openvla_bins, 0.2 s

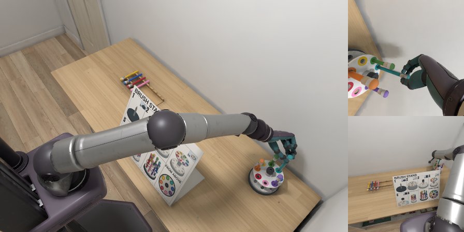R 427 155 919, 49 87 7, 77 -46 44, 10, tips 15 34 125, 24 59 125, 6 60 125, -10 43 56, -22 42 51. Base. Camera 1836, 0 -62 -79

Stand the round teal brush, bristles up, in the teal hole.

127 131 131 128 128 128 0 128 128 128 128 128 128 128 128 128 128 128 128 128 128 128 128 128 128
